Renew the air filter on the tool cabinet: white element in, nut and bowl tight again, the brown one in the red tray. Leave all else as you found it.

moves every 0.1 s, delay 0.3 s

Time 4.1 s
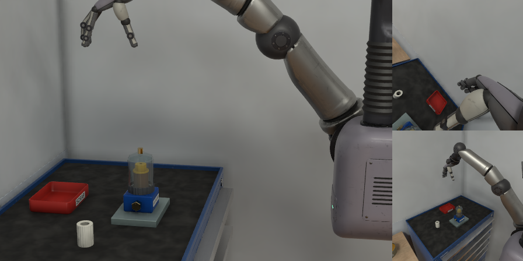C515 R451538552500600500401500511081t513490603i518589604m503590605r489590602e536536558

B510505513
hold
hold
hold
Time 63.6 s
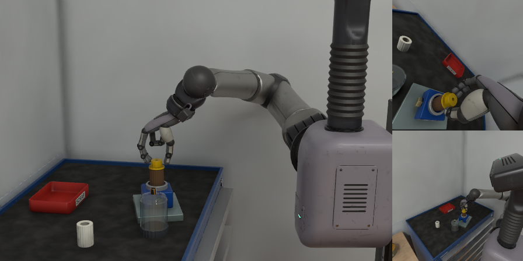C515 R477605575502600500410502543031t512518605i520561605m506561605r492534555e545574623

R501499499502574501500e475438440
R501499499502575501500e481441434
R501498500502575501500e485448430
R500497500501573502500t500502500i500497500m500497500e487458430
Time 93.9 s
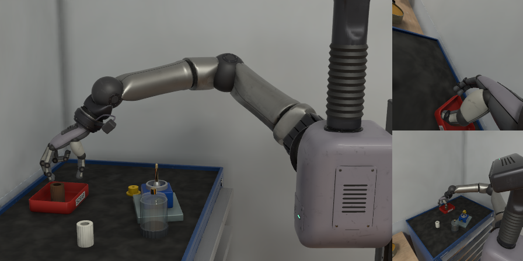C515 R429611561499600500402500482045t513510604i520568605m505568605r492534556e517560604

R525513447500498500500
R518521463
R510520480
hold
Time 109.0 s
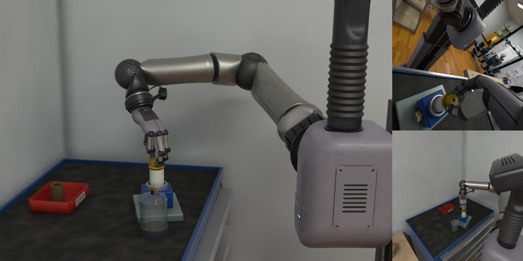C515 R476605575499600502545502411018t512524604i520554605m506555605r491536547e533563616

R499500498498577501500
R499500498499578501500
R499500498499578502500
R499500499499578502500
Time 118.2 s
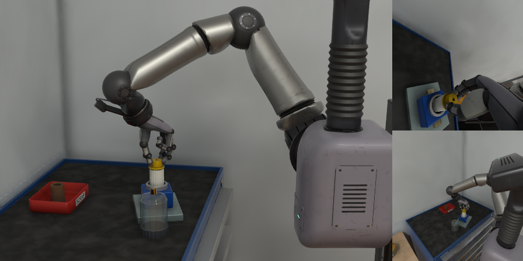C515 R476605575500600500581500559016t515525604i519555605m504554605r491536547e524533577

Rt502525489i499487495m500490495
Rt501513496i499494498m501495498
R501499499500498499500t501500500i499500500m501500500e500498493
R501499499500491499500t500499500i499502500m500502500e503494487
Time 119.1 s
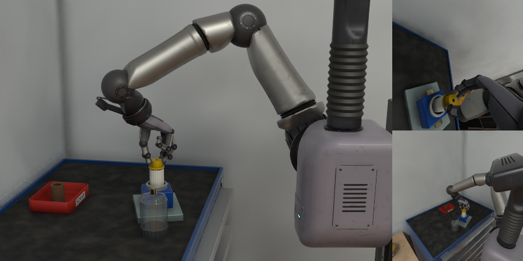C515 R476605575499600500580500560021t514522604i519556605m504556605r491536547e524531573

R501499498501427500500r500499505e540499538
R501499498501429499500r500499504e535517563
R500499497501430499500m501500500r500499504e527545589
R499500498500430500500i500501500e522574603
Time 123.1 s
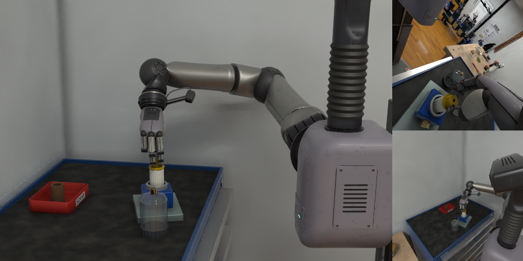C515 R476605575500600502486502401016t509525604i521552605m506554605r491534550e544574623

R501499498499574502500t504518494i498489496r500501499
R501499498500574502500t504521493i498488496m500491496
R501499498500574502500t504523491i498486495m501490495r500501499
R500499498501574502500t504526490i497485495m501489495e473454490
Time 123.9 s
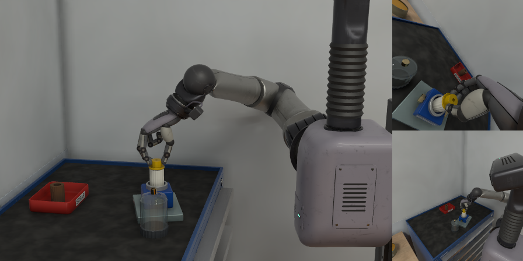C515 R476605575501600500403501526017t513524604i520553605m505554605r491536547e546576624

R500500498502574500500e461440451
R500500498502574500500t505521493i497488496m499490496e469439443
R500499498502574500500t504520493m500491496e477439435
R500499499502574500500e483444429
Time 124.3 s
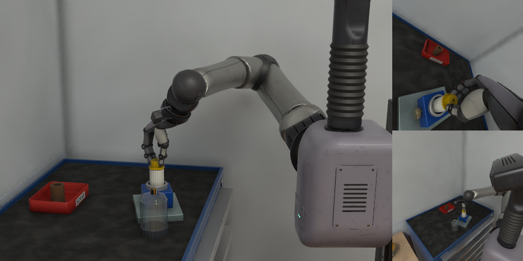C515 R476605575500600498442501582017t513524604i520553605m505554605r491536547e536561616

R500499499502575500500e485452426
R500499499502575500500t503522492i498486495m500490496e486463426
R500499499501568501500i498485495e487474434
R500498499501548501500t502523491
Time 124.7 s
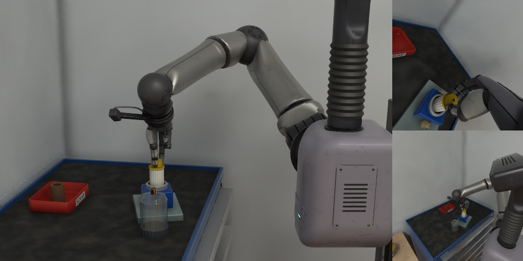C515 R476606575500600499518501598017t514524604i519554606m505553605r491536547e528543598

hold
hold
R500499499t503522492i498486495
hold
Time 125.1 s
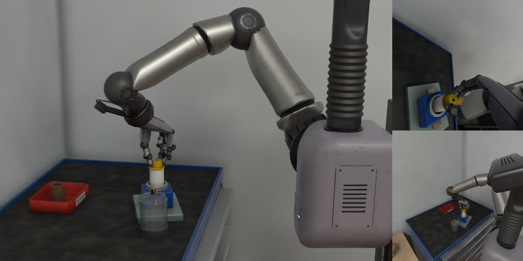C515 R476606575500600500579500561017t514524604i519554606m505553605r491536547e524533578

Rt503521493i498487495m500491496
Rt502514496i499491497m500494497
R500499499500499500500t500503499i500498499m500498499e501497494
R500499499500495501500t500499500i500501500m500501500e503495489
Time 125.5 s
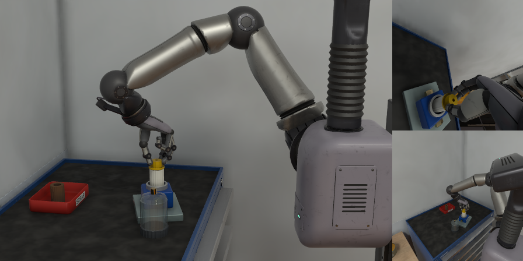C515 R476605575500600500584500554017t513524604i519554606m505553605r491536547e523533575

R500499499500485500500t500498500i500502500m500502500
R501499499500471500500t501497500i499503500m500503500
R501499499500453500500t500495500i499506500m500505500r500500501
R501499499500439500500i500505500m500506500r500499504e528490514
R501499499501429500500m501504500e535492526
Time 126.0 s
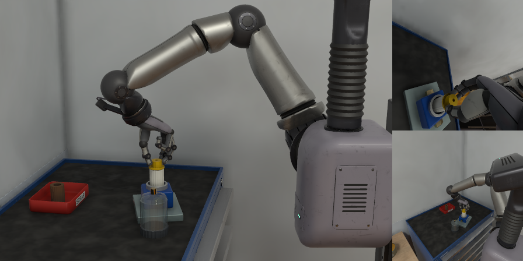C515 R476605575500600500581500558021t512522604i520556606m504555605r491536547e524531573

R501499499501426500500t500499500r500499504
R501499499501428500500r500499504e538508552
R500499497501430500500r500499504e531533579
R500500497500430500500r500499504e525563599
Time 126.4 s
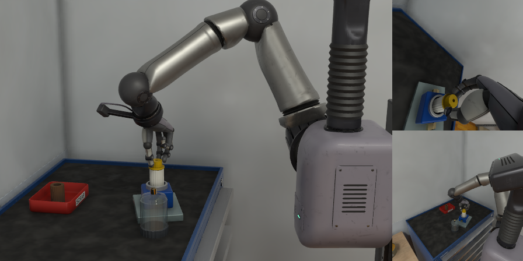C515 R476606575500600500537500593031t512518604i519561606m505561605r491535550e531528576

R499500498500430501500
R499499499500428501500
R499499498500427501500e520623574
R499499498500425501500e518622551
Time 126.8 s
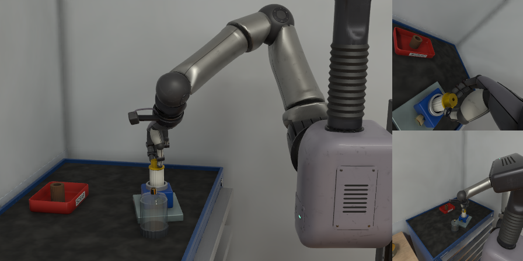C515 R477606575501600500452501587032t512517604i520561606m505561605r491534555e544542605

R500500500500425501500
R500500503501425501500
R501499503500425502500
R500499501500424502500
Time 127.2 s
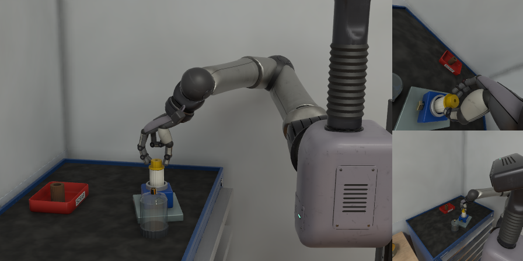C515 R476605574501600499406502535032t512517604i520561606m505561605r491534556e548569622

R499499500499424502500
R499499500499423501500e485480498
R499498499499423501500
R499499498499422501500
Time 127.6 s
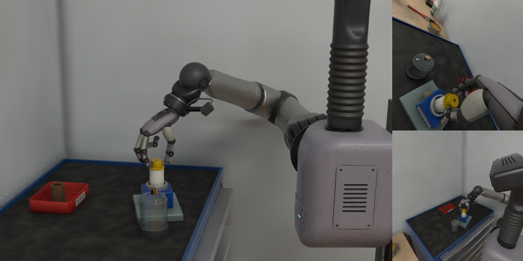C515 R477606575502600501410502457032t512517604i520561606m505561605r491534556e553588626

R498498497498421501500
R498498497498422501500
R499498497498423500500
R500498497499423500500
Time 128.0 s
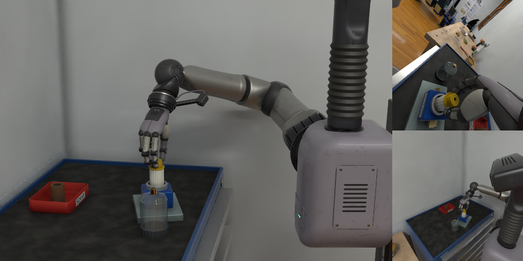C515 R477606576501600502470502405032t512517604i520561606m505561605r491534556e546580625

R500499497499424499500t500502500i500497500m500498500
R500499498500434499500t501506499i500496499m500497499
R500499498500448499500t500501500i500498499m500499500e474483476
R500499499500467500500t500504500i500495500m500496500
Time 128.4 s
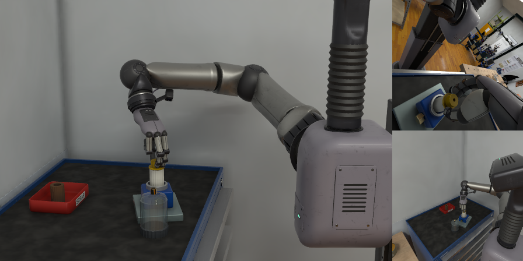C515 R476605575499600501551501414032t512517604i520561606m505561605r491534556e531569617

R501499499e495487490
Rm500496500e499490494
R501499499500499500500t500503501i500501500m500496501
R501499499500508500500t500503499i500497499m500499499
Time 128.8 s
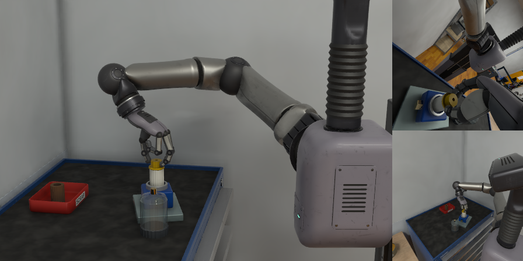C515 R476605575500600500592500460026t513520604i520558605m505559605r491534556e521564609

R500499499500519500500t502518495i499490497m499493497r500500498
R501500499500536500500t503530487i498483494m499487493
R501499499500553500500t503530487m499486494r500500497
R501499499500564500500t504529487i497483494m500486494
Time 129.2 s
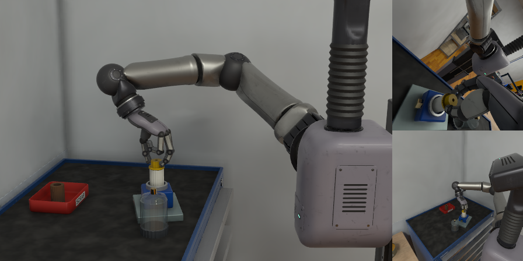C515 R476605575500600500593500464021t513522605i520556605m505555606r491534556e521561608

R501499499500570500500t505529487i497483494r500500498
R501499498499572500500t506531485i497482493m500485493r500500498
R501500498499573501500r500500498e551539530
R501500498499573501500t506529487i498483494m499485494r500500498e546550526
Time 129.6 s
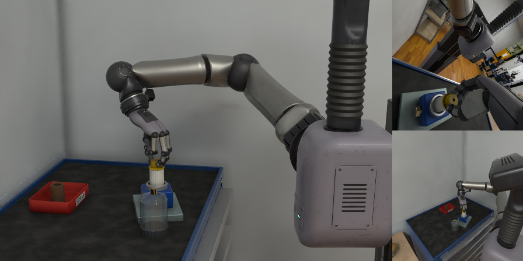C515 R476605575499600501566501425017t511525604i520554605m505554604r491534553e528563613

R500500498499573501500t506527488i498484494m499486494r500500498
R500500498499574501500t506526489i498486495m500487495r500501498
R500499498499574501500t506523491i497487496m501489496r500501498
R500499498499574502500t506522492i497488496m501490496
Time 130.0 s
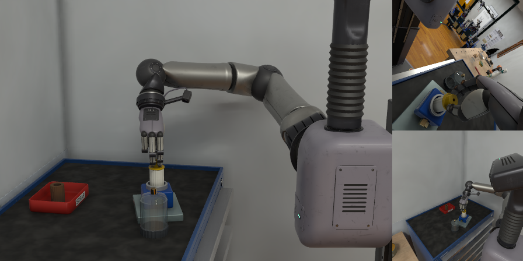C515 R476605575500600502494502400017t511525604i520553605m505554604r491534550e543573622

R500499498499574502500t506520492i497489496m500490496r500501499
R500499498499574502500t506519493m499491496r500501499
R500499498500574502500t506518494i498490497
R500499499500574502500t507521492i498488496m500490496r500501499e478458492
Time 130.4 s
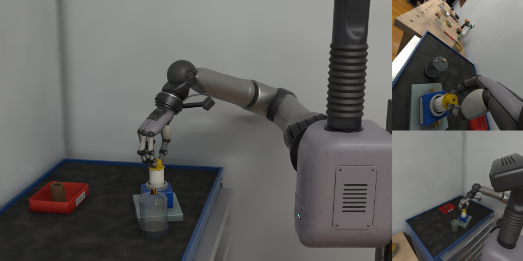C515 R476606575501600501424502434017t511525604i521553605m505555605r491535548e552587626

R500499499501574501500t507524491i498487496m500489496
R499499499501574501500i498486495m500489495
R499499498501574501500t505525490i498485495m500488495
R499499498502574501500
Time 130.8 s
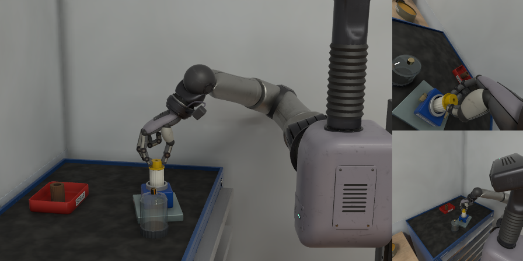C515 R476606575501600500400501508017t512525604i520554605m505554605r491536547e550582625

R499499498502574501500e457443454
R499500498503574500500t505524491i497486495m499489496e465441446
R500500498502574500500t505523491i496487495e473439438
R500499499502574500500t505522492m499490496e480441431
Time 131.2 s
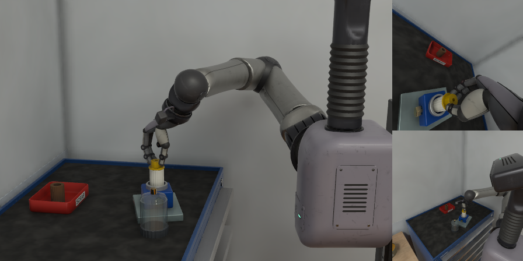C515 R476606575501600498436502577017t513525604i521553605m506554605r491536547e538563617

R500499499502575500500t505521492i497488496e484449427
R500499500502575500500i498487496e485459426
R500499500502573501500t504523491i498486495e485470428
R499498499501556501500e489482445
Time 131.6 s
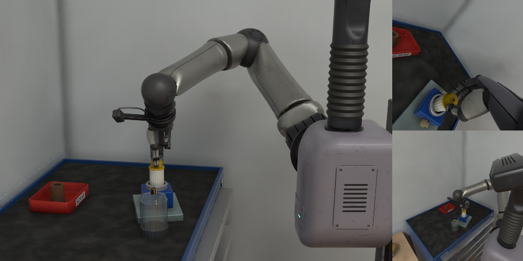C515 R476606575500600499510501600017t513525604i520554605m505554605r491536547e528544600

R499498499501535501500
Rt503524490
hold
hold
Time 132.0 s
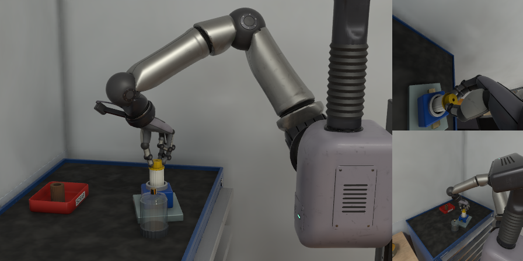C515 R476606575500600500579500561017t514524604i520554605m505553604r491536547e524533576

hold
R500499500500499500500t502520493i498488496m500491496
R500499500500496501500t501509498i499495499m500496499e502496493
R500499500500486501500t500499500i500501500m500501500e506492488
